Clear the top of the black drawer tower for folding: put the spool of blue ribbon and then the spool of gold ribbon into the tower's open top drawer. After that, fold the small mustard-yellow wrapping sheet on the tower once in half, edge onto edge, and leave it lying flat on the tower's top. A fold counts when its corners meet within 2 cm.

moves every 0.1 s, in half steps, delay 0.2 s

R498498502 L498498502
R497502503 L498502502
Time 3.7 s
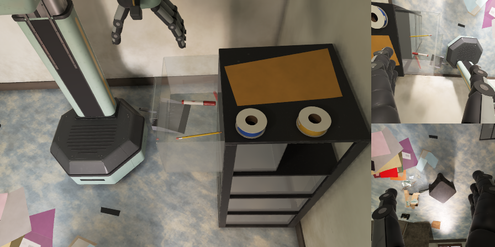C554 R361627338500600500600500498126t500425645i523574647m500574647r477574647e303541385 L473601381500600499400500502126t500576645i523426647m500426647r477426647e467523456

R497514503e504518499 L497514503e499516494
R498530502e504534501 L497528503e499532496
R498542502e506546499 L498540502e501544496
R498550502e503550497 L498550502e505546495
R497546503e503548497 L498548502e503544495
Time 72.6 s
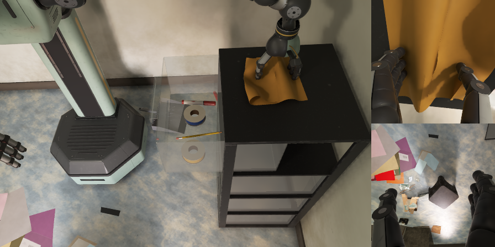C554 R360656338500600500600500498126t500425645i523574647m500574647r477574647e303570385 L559664410498600499401498489087t500550650i523445650m500445651r477444651e479576436

L507508505t500488496i500508498m500508498r500508498
L507506503i500507498m500507498r500507498
L505504503t500496498i500506499m500506499r500506499
L505504503t500493497i500511498m500511498r500511498
L505502503t500500499i500505499m500505499r500505499
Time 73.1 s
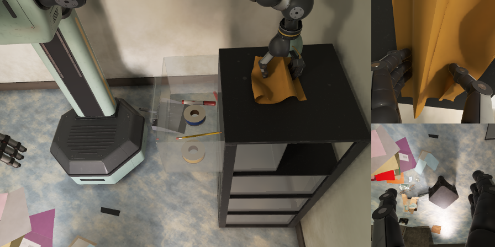C554 R361656338500600500600500498126t500425645i523574647m500574647r477574647e303570385 L561665411499600500401499489063t500536646i523456648m500455648r477455648e479578436

L505502503t500503500r500503500
L505500503t500512501i500494500m500495500r500495500
L503500503t500515501i500490501m500491501r500491501
L501500504t500519500i500489500m500490500r500487500
Lt500517500
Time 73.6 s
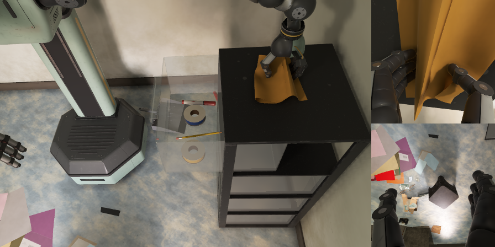C554 R361656338500600500600500498126t500425645i523574647m500574647r477574647e303570385 L563665411500600500401500489056t500536644i523462646m500462646r477462646e480580436

Lt500513499i500495500m500495500r500492500
Li500498500m500498500r500495500
Lt500498500
Lt500495500
Lt500494500r500499499
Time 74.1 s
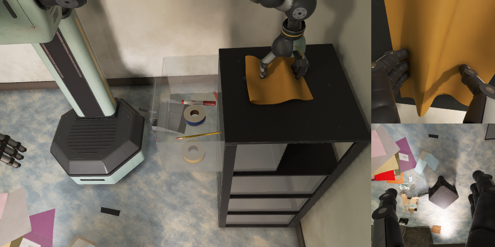C554 R361656338500600500600500498126t500425645i523574647m500574647r477574647e302570385 L563665411500600500401500489087t500556644i523451646m500451647r477449647e480580436

Lt500496500r500500499
Lt500496500i500502500m500502500r500501500
Lt500493500i500504500m500504500r500504500
Lt500492501i500505500m500505500r500505501
hold
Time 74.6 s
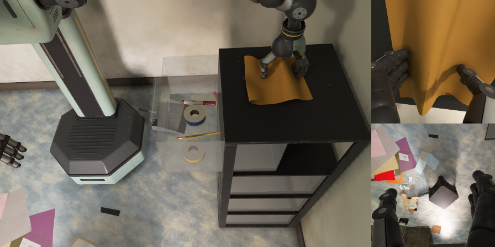C554 R361656338500600500600500498126t500425645i523574647m500574647r477574647e302570385 L563666411500600500401500489081t500550644i523452646m500452646r477449646e480580436

Lt500497500
Lt500499500
hold
Lt500499500i500502500m500502500r500503500
Lr500502500
hold
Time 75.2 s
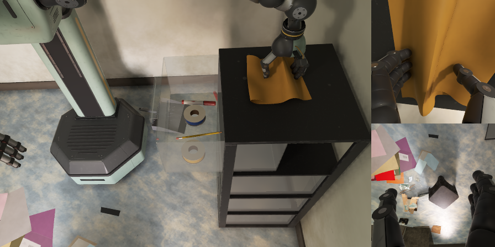C554 R361656338500600500600500498126t500425645i523574647m500574647r477574647e302570385 L563665411500600500401500489071t500545645i523456646m500456646r477453647e480580436

Lr500502500
L496498501501500496500t500501500
L494494499502502483500t500502500i500499500m500499500r500501500
L490490500502502473500t500504500i500496500m500496500r500498500
L488488503502500473500t500504500i500495500m500495500e464446475
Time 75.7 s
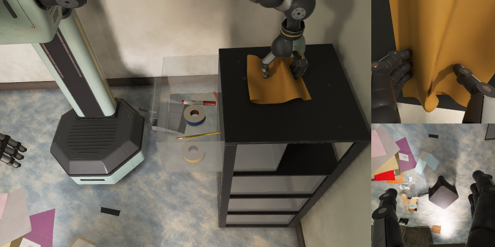C554 R361656338500600500600500498126t500425645i523574647m500574647r477574647e302570385 L563665411503600501401503489070t500545645i523458646m500457646r477455647e480579436

L490490502502500479500t500503500i500497500m500498500r500499500e469464470
L494490501501500487500t500504500i500498500m500498500r500499500
L498484502t500502500i500500501m500501500r500501500
L500468502t500501500i500500501
L502452502t500499500i500501500
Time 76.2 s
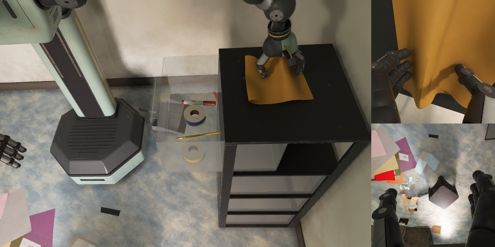C554 R361656338500600500600500498126t500425645i523574647m500574647r477574647e303570385 L562663411520598503403520489077t500548645i523453646m500453646r477453647e472566431

L502444502t500495500i500503500m500502500r500502500
L502446502t500499500i500500499m500501500r500501500
L500452502t500498500i500502500m500502500r500502500
L500458502498500502500t500495500i500503500m500504500r500504500
L498458502499500504500t500499500i500501500m500501500r500501500
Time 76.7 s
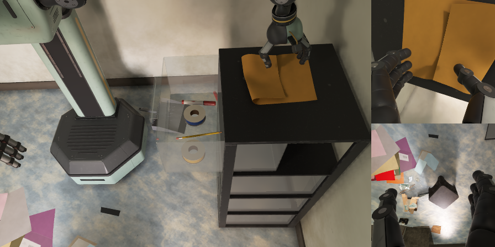C554 R361656338500600500600500498126t500425645i523574647m500574647r477574647e302570385 L563650411521598502403521489074t500546645i523455647m500455646r477455647e469562432

L498458502499500506500t500497500i500503500m500503500r500503500
L498460500500500508500t500496500m500503500r500503500
L498466500500500508500t500499500i500501500m500501500r500501500
L497482503t500498500i500501500m500501500r500501500
L497494503t500501500i500501500
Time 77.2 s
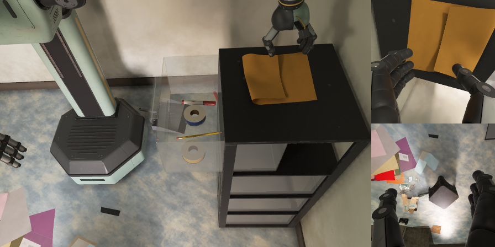C554 R361656338500600500600500498126t500425645i523574647m500574647r477574647e303570385 L563640411515599502402515489067t500543645i523458647m500458646r477458647e469561434

hold
hold
L513512501498500502500t500498500i500503500m500503500r500503500
L527524500499500504500t500497500i500502500m500502500r500502500
L533532501499500506500t500489499i500505500m500506500r500505500
L529530500499500506500t500498500i500502500m500502500r500502500
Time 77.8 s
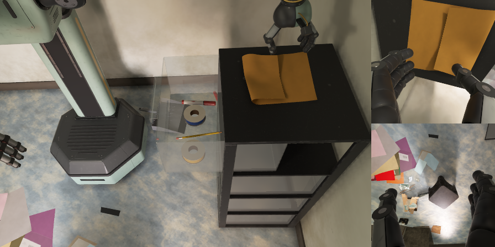C554 R360656338500600500600500498126t500425645i523574647m500574647r477574647e302570385 L564640411514599501401514489066t500543645i523459647m500459646r477459647e471563435

L521528502499500504500t500496500i500505500m500505500r500505500
L515526501498500502500t500496500i500505500m500505500r500505500
L509528502499500504500i500505500r500505500
L505530505499500504500t500495500i500505500m500505500r500505500
L503532505499500504500t500495500i500505500m500505500r500505500
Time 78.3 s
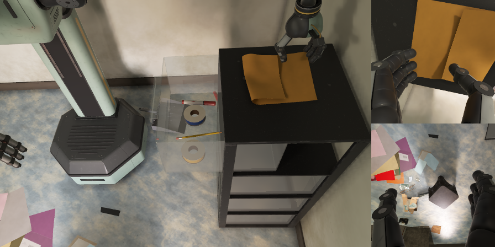C554 R361656338500600500600500498126t500425645i523574647m500574647r477574647e302570385 L571648410508600501401508489054t500537645i523464647m500465647r477464647e480580435

L501530504497500505500t500495500i500505500m500505500r500505500
L499530504499498504500t500495500i500505500m500505500r500505500
L497530505499498504500t500495500i500506500m500505500r500505500
L493530506499500504500t500495500i500506500m500505500r500505500
Re508502500 L493528506499500504500t500498500i500501500m500501500r500501500e506558501
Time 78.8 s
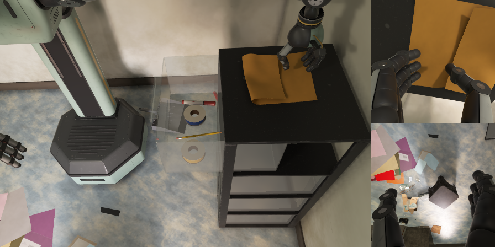C554 R361656338500600500600500498126t500425645i523574647m500574647r477574647e302570385 L573658410503600500401503489041t500530645i523471647m500472647r477471647e484594436

L493516504t500491498i500505499m500505499r500505499e505542497
Lt500498500i500502500m500502500r500502500e502516502
Lt500494498i500504499m500503499r500504499
L491496504t500502501i500500501m500500501r500500501
Li500499500
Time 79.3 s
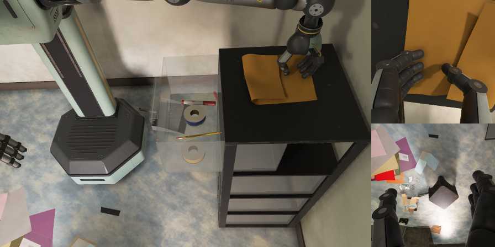C554 R361656338500600500600500498126t500425645i523574647m500574647r477574647e302570385 L573664410500600500401500489028t500523644i523477646m500477646r477477646e486604437

Li500499500r500499500
hold
hold
L493498504
L493500504
L493502504
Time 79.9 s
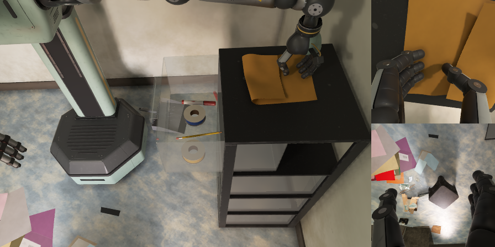C554 R361656338500600500600500498126t500425645i523574647m500574647r477574647e302570385 L573664410500600500401500489030t500524645i523477646m500477647r477477646e486604437

L493504504
L493504504
L493504504
L495504503
L495504503
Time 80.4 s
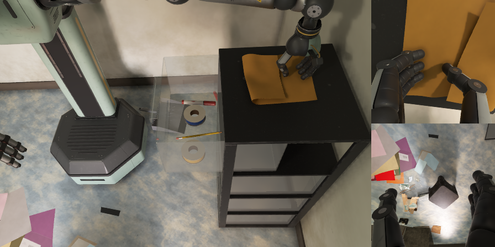C554 R361656338500600500600500498126t500425645i523574647m500574647r477574647e302570385 L573665410500600500401500489030t500525645i523477646m500477647r477477646e486604437

L493508506m500499500
L493498504m500499500
hold
hold
hold
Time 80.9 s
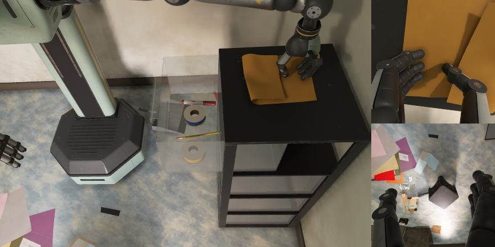C554 R360656338500600500600500498126t500425645i523574647m500574647r477574647e303570385 L573666410500600500401500489030t500524645i523477646m500477647r477477646e486605437

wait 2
L491498504
L486500503
L475502497500502500500
L464504495498504502500e492444500
L452504496e486436493
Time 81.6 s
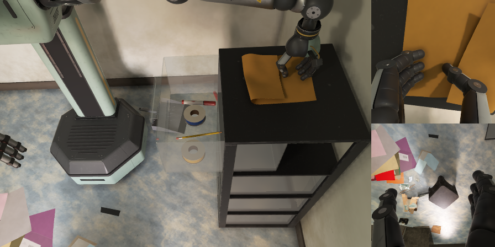C554 R361656338500600500600500498126t500425645i523574647m500574647r477574647e302570385 L573666410500600500401500489030t500525645i523477646m500477646r477477646e486602437

L442504496500504502500
L434504496500504502500i500500501
L434504496500504502500m500500501
L436504495501504504500
L437504493501504504500
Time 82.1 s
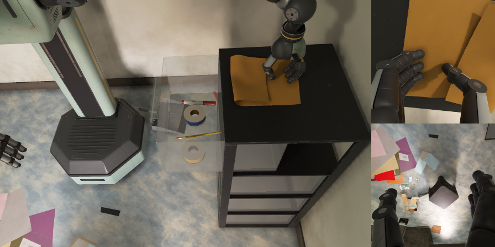C554 R361656338500600500600500498126t500425645i523574647m500574647r477574647e303570385 L561666408500600500400500492030t500524645i523477646m500477646r477477646e480581433

L437504493501504504500
L437504493501504504500
L440504495501504504500
L440504495500504502500m500501500
L450504496500504502500
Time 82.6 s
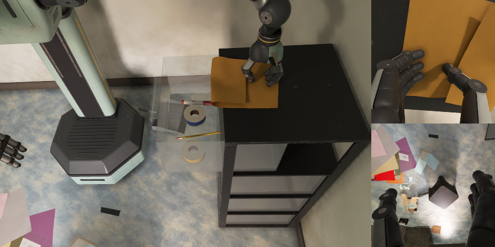C554 R361656338500600500600500498126t500425645i523574647m500574647r477574647e303570385 L545665406499600500400499496031t500525645i523477647m500476647r477477646e470567425

L465504497
L482504500i500501500
Lm500501500
hold
hold
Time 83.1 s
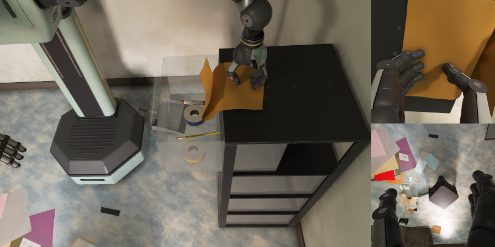C554 R360656338500600500600500498126t500425645i523574647m500574647r477574647e303570385 L535665404499600499400499498030t500525645i523477647m500477647r477477646e463561420

hold
hold
L496504501
hold
hold
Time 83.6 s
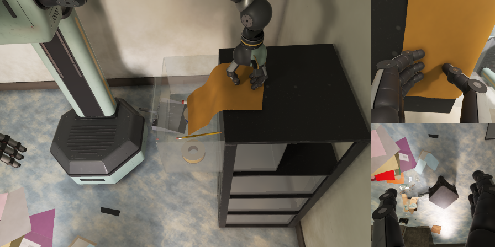C554 R361656338500600500600500498126t500425645i523574647m500574647r477574647e303570385 L535665404499600499400499498030t500525645i523477647m500477647r477477646e463561420

hold
hold
Li500499500
hold
hold
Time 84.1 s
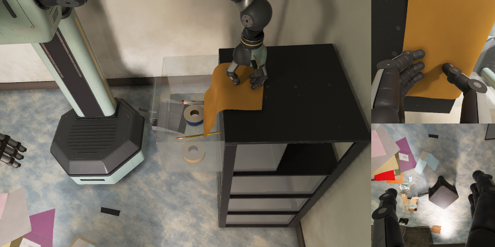C554 R361656338500600500600500498126t500425645i523574647m500574647r477574647e303570385 L535665404499600499400499498030t500525645i523478647m500477647r477477646e463561420

hold
Lm500499500
hold
hold
Lm500499501
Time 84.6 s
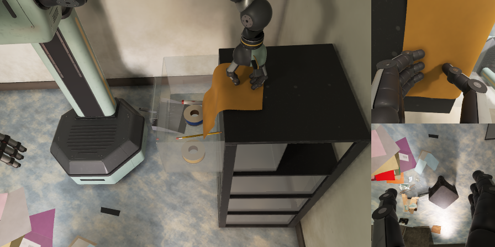C554 R361656338500600500600500498126t500425645i523574647m500574647r477574647e303570385 L535666404499600500400499498030t500525645i523477646m500477646r477477646e463561420

hold
Lr500501501
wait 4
L507504503
L517504502
L533504501m500498501r500499500
